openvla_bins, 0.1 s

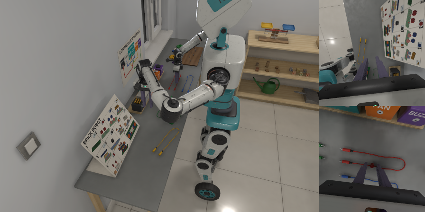R 154 -224 1946, 3 74 67, 27 -65 71, 36. L -65 -6 1277, 3 74 67, -96 -16 22, 30. Base. Camera 1897, -3 -74 -67

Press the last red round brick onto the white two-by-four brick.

128 129 129 128 128 128 71 128 128 128 128 128 128 59 128 128 128
